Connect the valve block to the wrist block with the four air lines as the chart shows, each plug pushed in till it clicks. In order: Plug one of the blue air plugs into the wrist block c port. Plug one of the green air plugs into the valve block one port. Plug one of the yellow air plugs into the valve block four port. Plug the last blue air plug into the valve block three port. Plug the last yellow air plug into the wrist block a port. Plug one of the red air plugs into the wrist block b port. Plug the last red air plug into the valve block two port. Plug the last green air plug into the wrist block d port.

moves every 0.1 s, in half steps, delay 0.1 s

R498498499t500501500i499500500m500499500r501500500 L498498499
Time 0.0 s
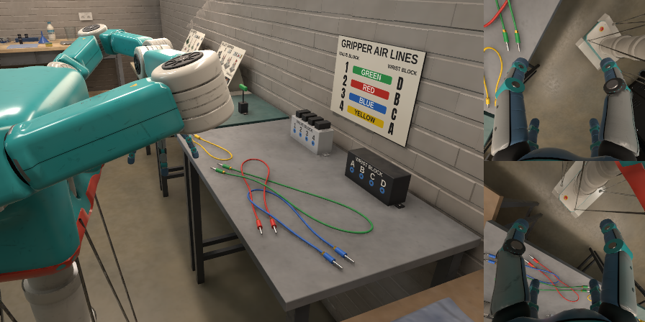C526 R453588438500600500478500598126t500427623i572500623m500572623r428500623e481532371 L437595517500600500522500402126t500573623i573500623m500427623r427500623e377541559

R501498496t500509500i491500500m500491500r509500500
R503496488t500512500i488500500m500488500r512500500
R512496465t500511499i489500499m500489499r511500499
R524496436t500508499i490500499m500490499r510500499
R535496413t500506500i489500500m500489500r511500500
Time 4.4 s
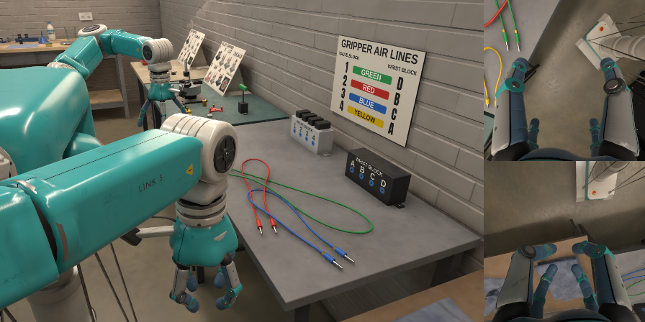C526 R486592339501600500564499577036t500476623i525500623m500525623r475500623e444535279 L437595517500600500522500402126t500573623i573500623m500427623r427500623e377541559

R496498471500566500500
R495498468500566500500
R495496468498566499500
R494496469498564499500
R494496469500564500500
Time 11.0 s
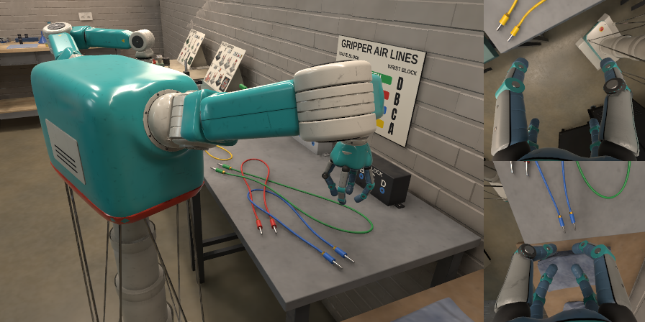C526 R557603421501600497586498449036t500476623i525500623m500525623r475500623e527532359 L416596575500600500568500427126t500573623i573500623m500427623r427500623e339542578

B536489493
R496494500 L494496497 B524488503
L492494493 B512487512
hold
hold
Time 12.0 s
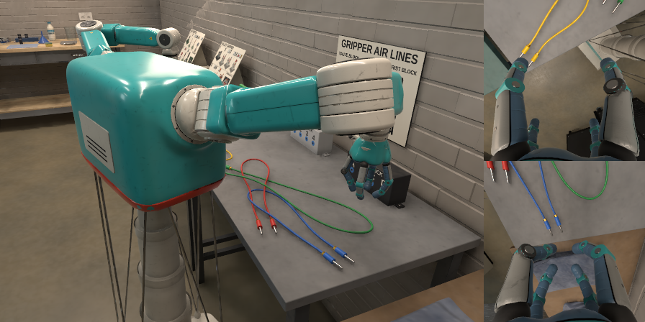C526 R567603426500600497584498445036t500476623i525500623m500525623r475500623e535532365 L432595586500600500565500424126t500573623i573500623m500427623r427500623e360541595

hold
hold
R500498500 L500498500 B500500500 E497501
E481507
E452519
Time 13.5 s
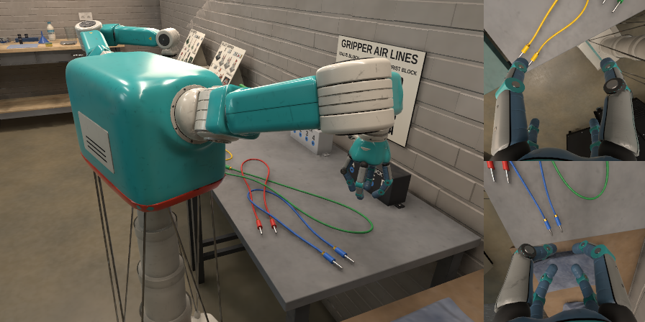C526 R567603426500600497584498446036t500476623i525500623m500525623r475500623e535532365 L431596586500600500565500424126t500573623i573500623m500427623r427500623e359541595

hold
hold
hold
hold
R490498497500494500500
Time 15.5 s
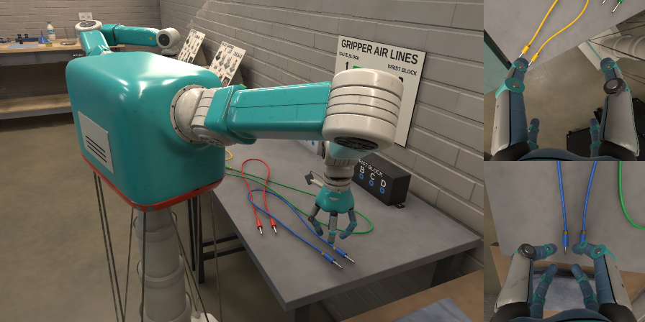C526 R551632425502600497597498477036t500476623i525500623m500525623r475500623e539538367 L431596586500600500565500424126t500573623i573500623m500427623r427500623e360541595

R492548517
R493558515
R495560510
R497546506
R500530502
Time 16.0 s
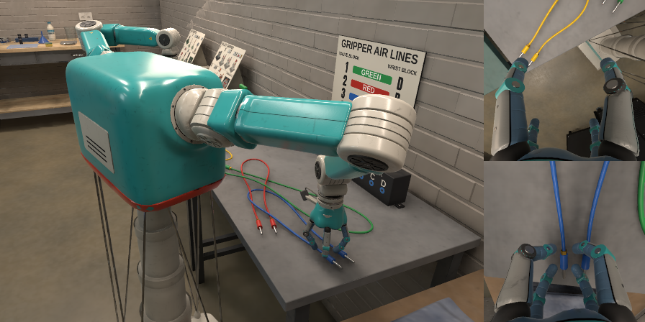C526 R550646428502600497597498477036t500476623i525500623m500525623r475500623e547547372 L431596586500600500565500424126t500573623i573500623m500427623r427500623e360541595

R500514500
R500504500
hold
hold
Rt500503501i497500501m500495500r505500500
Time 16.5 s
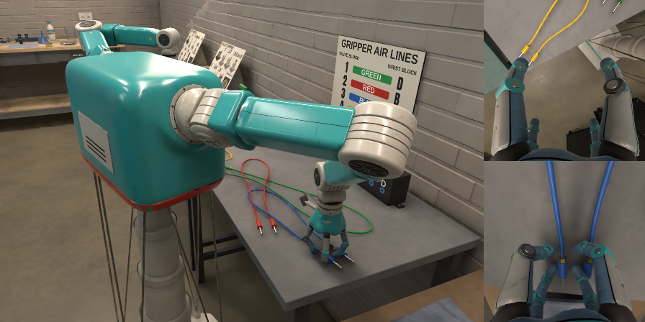C526 R550649428502600498597498477035t500476623i524500623m500525623r475500623e548550373 L431596586500600500565500424126t500573623i573500623m500427623r427500623e360541595

Rt500511501i489500501m500488500r512500500
Rt500511500i489500500m500488500r512500500
R500502496t500508497i490500496m500491496r510500496
Rt500516489i476500484m500475483r525500483
Rt500527480i464500469m500460466r540500466
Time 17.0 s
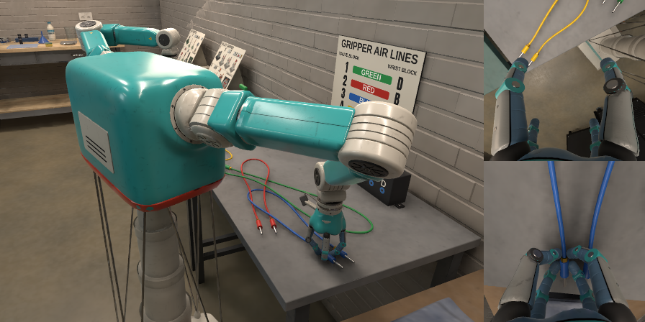C526 R550649428502600498597498477016t500487622i513500621m500516623r484500623e548550373 L431596586500600500565500424126t500573623i573500623m500427623r427500623e360541595

Rt500528479i463500466m500458462r542500462
Rt500526480i465500468m500459463
Rr541500463
R500494500
R500486500
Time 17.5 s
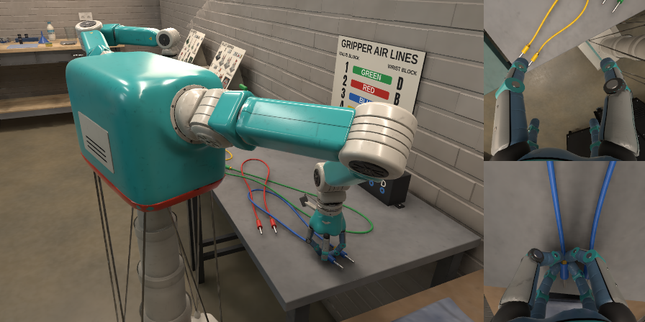C526 R550650428502600497597498477010t500490620i509500620m500514622r485500622e548551373 L431596586500600500565500424126t500573623i573500623m500427623r427500623e360541595

R500474500500498500500t500522484i469500474m500463470r538500469
R500456504500496500500t500518489i474500481m500468477r533500477
R504444518500488500500
R510444549500470500500t500518488r533500476
R515454578500452500500i474500480e534508545
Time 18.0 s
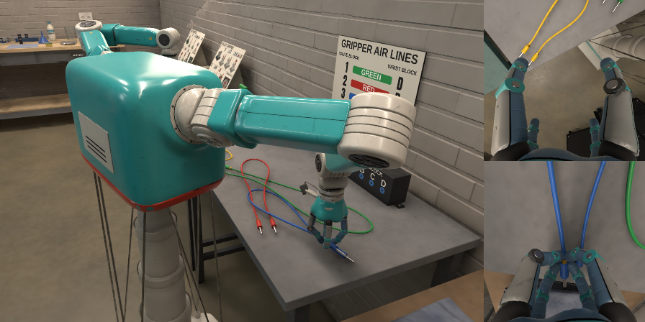C526 R551640431502600497599497485011t500490621i509500621m500514623r485500623e547546372 L431595586500600500565500424126t500573623i573500623m500427623r427500623e360541595

R524470600498436498500
R529482613498426498500
R528492619498422498500
R536496621498422496500
R550502625500422496500
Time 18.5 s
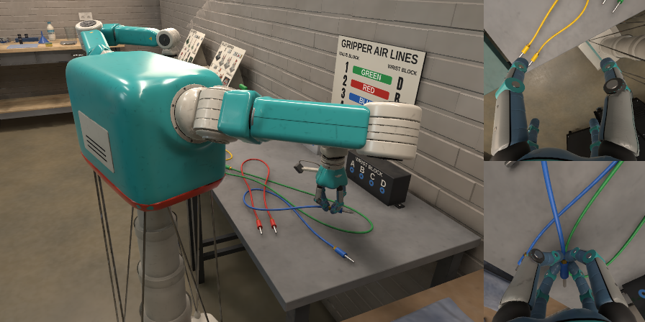C526 R559635460505600498588496548011t500490621i509500620m500514622r485500623e559554391 L432596586500600500565500424126t500573623i573500623m500427623r427500623e360541595

R562510626500424496500t500519487i473500479m500466475r534500474e525528610
R568518622503430494500e515526608
R569520606503442494500t500522483i470500474m500464470r537500469
R562516574502464496500t500524481i468500471m500461466r540500465
R549514540502482496500t500525480i467500469m500460464r541500463
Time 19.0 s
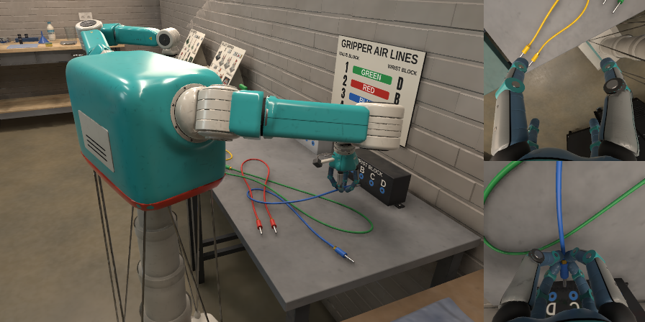C526 R577639492508600503543494590011t500490621i509500620m500514622r485500623e565562420 L432596586500600500565500424126t500573623i573500623m500427623r427500623e360541595

R531506517
R514500503t500524481i468500471m500462466r540500465
Rt500519486i474500479m500467475r534500474
R500498498t500517488i476500482m500469478r532500477
hold
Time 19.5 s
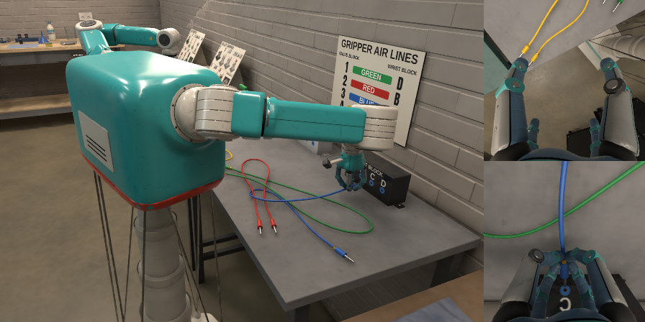C526 R583641496509599504539493592010t500490621i509500620m500514623r485500623e565565426 L431596586500600500565500424126t500573623i573500623m500427623r427500623e360541595

hold
R500496500
R502496500
R504496502500502500500
R507496507500504502500
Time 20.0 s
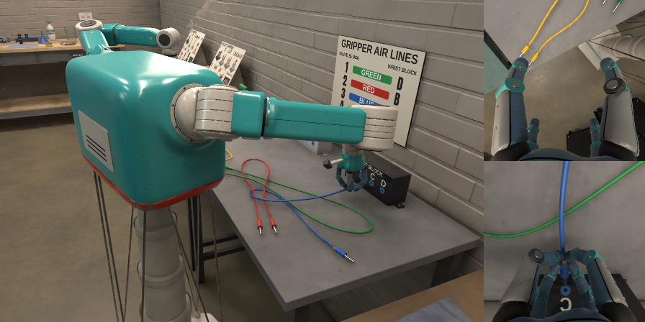C526 R583641496510599504539492592011t500490621i509500620m500514623r485500623e565565426 L432596586500600500565500424126t500573623i573500623m500427623r427500623e360541595

R509496507498504502500
R512498505
R514498505500502500500
R514496505
R512496505
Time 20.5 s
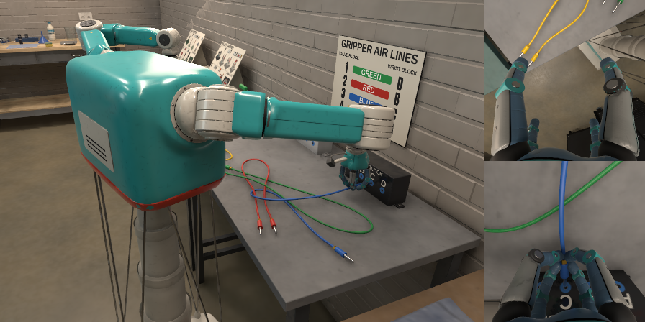C526 R586641498508600503542494591011t500490621i509500620m500514623r485500623e565566429 L432596586500600500565500424126t500573623i573500623m500427623r427500623e360541595

R514496505
R514496505
R514496505
R514494505
R516494505t500519487i474500480m500467475r534500475
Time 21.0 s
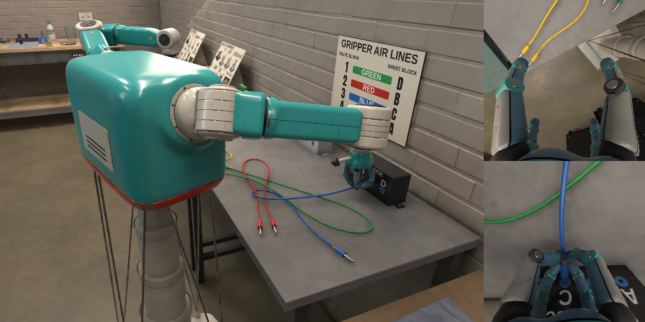C526 R590642499508600503542494591011t500490621i509500620m500514623r485500623e564567432 L431596586500600500565500424126t500573623i573500623m500427623r427500623e360541595

R519494508t500521484i471500476m500465471r537500470
R517494508t500524482i469500472m500462467r539500466
R519492508t500525481i467500470m500461465r540500464
R523494508
R527494510
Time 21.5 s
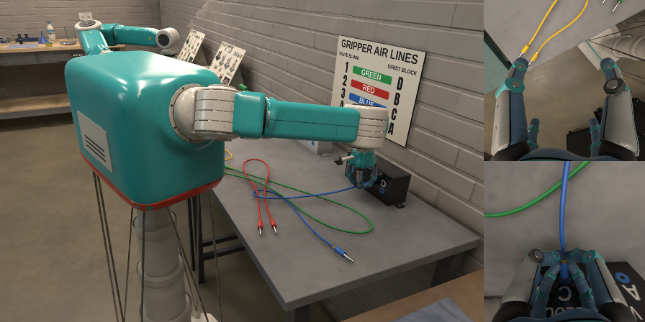C526 R592641501508600503542495591010t500490621i509500620m500513622r485500623e564567434 L431595586500600500565500424126t500573623i573500623m500427623r427500623e360541595

R527494510i468500470
R525492508t500524481
Ri468500471m500462466r540500465
hold
hold
hold
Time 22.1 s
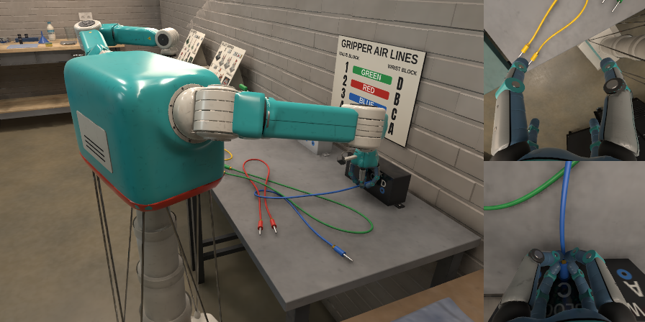C526 R594641501507600502541495591010t500490621i509500620m500513622r485500623e563568436 L431595586500600500565500424126t500573623i573500623m500427623r427500623e360541595

R514494503
R504494498
R496494496
R490494495m500462466
R490494495
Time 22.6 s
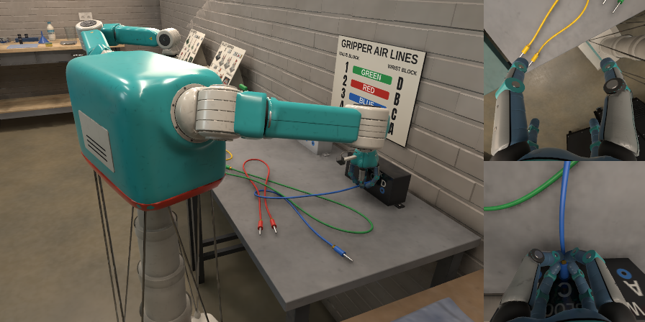C526 R594641501509600503542493591010t500490621i509500620m500513623r485500623e564568435 L432596586500600500565500424126t500573623i573500623m500427623r427500623e360541595

R490494495
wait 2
R489496493t500521485i472500476m500465471r537500470
R487496493t500508494i487500491m500480487r521500486
R483496492t500492501i508500501m500502498r499500498
R481494490t500486502i516500503m500511500r491500500
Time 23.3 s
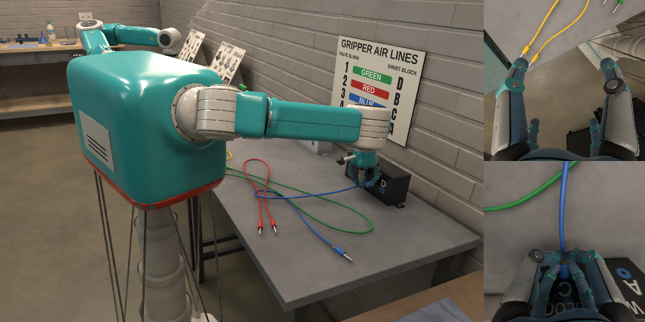C526 R594641501509600504542493591011t500490621i509500620m500514623r485500623e564567434 L432596586500600500565500424126t500573623i573500623m500427623r427500623e360541595

R477482490t500484503i518500504m500511500r490500500
R477468490m500509501r490500501
R476448480t500497501i505500501m500504501r496500501
R469426463500500502500m500501500
R458394430498500504500t500501500i499500500m500499500r501500500
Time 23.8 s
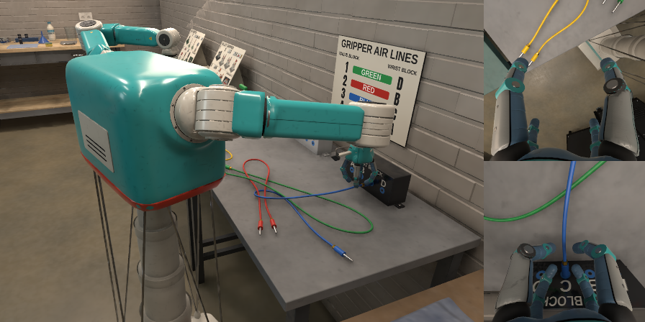C526 R588635498509600503542493591038t500474624i526500623m500526623r474500623e565563429 L432596586500600500565500424126t500573623i573500623m500427623r427500623e360541595

R451372397497500506500
R452370383497500506500e482418380
R456380380497500508500e468424383
R458392384497500508500e455436388
R459406388497500506500
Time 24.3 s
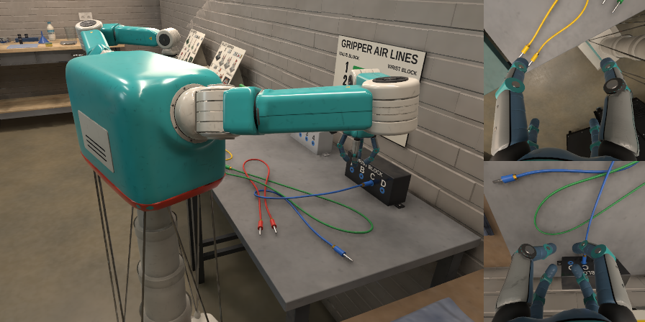C526 R576604472505600502542496591037t500475624i525500623m500525623r475500623e561544400 L432596586500600500565500424126t500573623i573500623m500427623r427500623e360541595

R463436396497500506500
R467468411497500506500
R476488434497500506500
R484494456
R490496477
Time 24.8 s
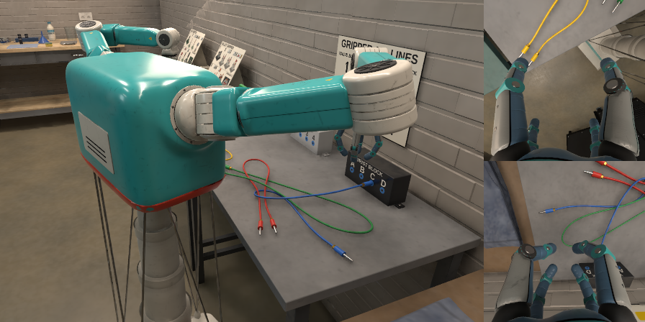C526 R566590447500600500542499591037t500475624i525500623m500525623r475500623e547535377 L431595586500600500565500424126t500573623i573500623m500427623r427500623e360542595

R497496490
R500498496
R500498498
hold
hold
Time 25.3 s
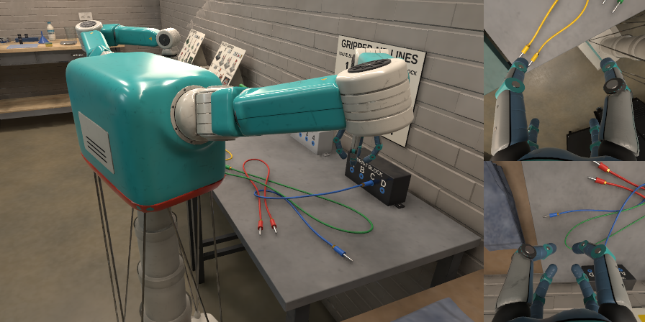C526 R565590444500600500542500591037t500475624i525500623m500525623r475500623e545534374 L432596586500600500565500424126t500573623i573500623m500427623r427500623e360542595

L500496498
L503498492496498498500
L511500485490494495500
L518500473485490493500
L527498462479488490500
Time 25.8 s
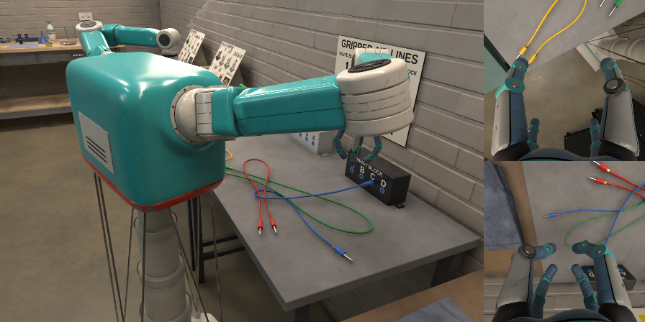C526 R565590444500600500542500591037t500475624i525500623m500525623r475500623e545534374 L433596584502600496566496425126t500573623i573500623m500427623r427500623e360542596

L536496451471484487500e511506509
L543494441463478485500e513506507
L550488434457472486500e515512511
L554478426451468488500e521518514
L561468421443462491500e523518514
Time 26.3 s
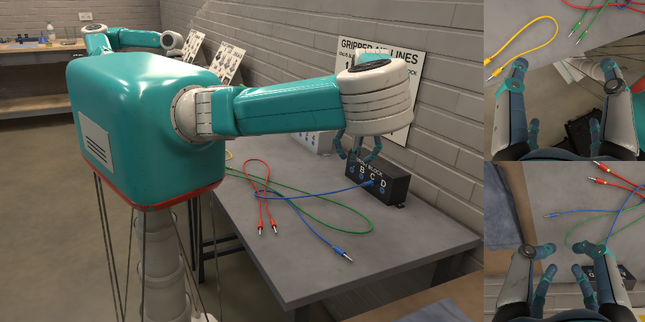C526 R565590444500600500542500591037t500475624i525500623m500525623r475500623e545534374 L444595569516594469577469444126t500573623i573500623m500427623r427500623e364545598

L565456419434458494500e527520512
L571442422426454500500e527522514
L574430428419452507500e533524515
L576422438414450517500e537524515
L580416453407448526500e537524515
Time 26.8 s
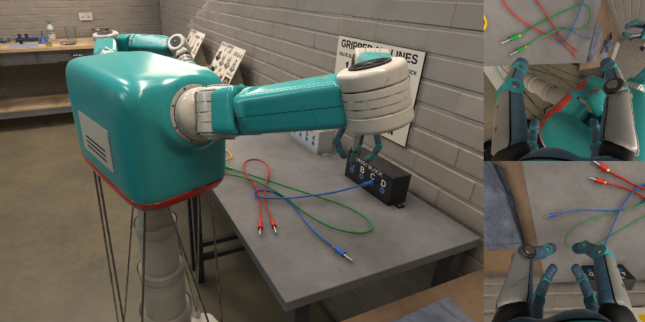C526 R565590444500600500542500591037t500475624i525500623m500525623r475500623e545534374 L462581547538559429587452507126t500573623i573500623m500427623r427500623e372551602

Re498490500 L585416471403448534500e541524514
Re498498502 L587426487398450544500e545526512
L590436504395450553500
L593452518394452561500
L594474530394454565500
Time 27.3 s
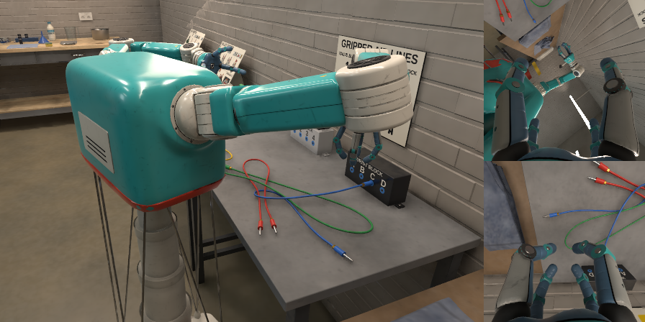C526 R565590444500600500542500591037t500475624i525500623m500525623r475500623e544533374 L487560540565507424572524564126t500573623i573500623m500427623r427500623e384557606

L591494538396454567500
L587512540400454570500
L577526539404456570500
L567540534410456569500
L554550527416454567500e559508495
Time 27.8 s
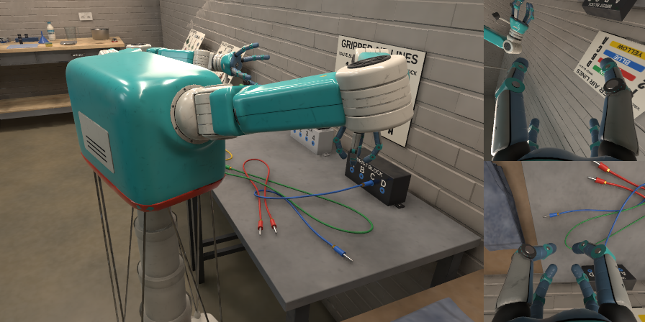C526 R565590444500600500542500591037t500475624i525500623m500525623r475500623e544533374 L512560550591502458505599516126t500573623i573500623m500427623r427500623e400562607

Re502508500 L539560517420454567500e557502493
L523568508426452568500e555500493
L506574495434452569500e557498489
L491572487442454567500e553496488
L478570480450454566500e553496486
